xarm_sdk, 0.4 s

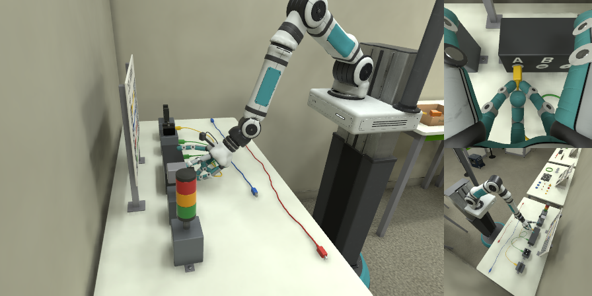R 694 126 52, 71 0 -71, -57 -59 -57, 84, tips 0 -119 127, 111 -36 130, 6 7 147, 12 -17 93, -9 -5 147. Base. Camera 837 958 597, -23 -86 -46, -97 24 5
arm.set_servo_cartesian([693.8, 126.5, 52.3, -141.2, -24.6, -62.8])
arm.set_gripper_position(450)
arm.move_thumb(0.0, -119.1, 127.1)
arm.move_index(111.2, -36.1, 129.5)
arm.move_middle(6.3, 7.0, 146.9)
arm.move_ring(12.1, -17.1, 93.0)
arm.move_little(-8.9, -4.7, 147.2)
base.move(0.0, 0.0, 0.0)

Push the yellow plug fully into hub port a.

arm.set_servo_cartesian([692.1, 126.7, 52.1, -141.2, -24.6, -62.8])
arm.set_gripper_position(444)
arm.move_thumb(0.0, -118.1, 127.4)
arm.move_index(111.7, -35.8, 129.2)
arm.move_middle(-7.7, 1.0, 138.9)
arm.move_ring(11.8, -16.6, 93.5)
arm.move_little(-0.1, 8.4, 139.4)
base.move(-0.1, 0.0, 0.0)
